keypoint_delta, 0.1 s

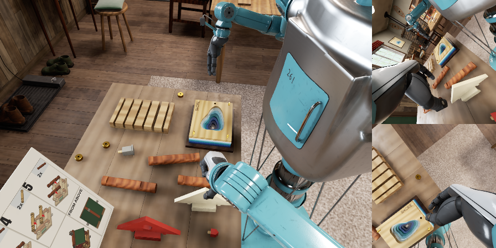R 109 597 870, -7 55 -83, -11 82 56, 12, tips 16 33 125, 21 60 126, 4 60 125. L 54 583 359, -28 95 9, 5 11 -99, 42, tips 15 -9 124, 15 -88 126, 6 -44 74. Base. Camera 748, 0 72 69, 100 -1 0

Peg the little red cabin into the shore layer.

R500500500500504502501496497t500500500i500500500m500500500 L547536455458483516474492486t500489500i500511500m500500501 B500500500
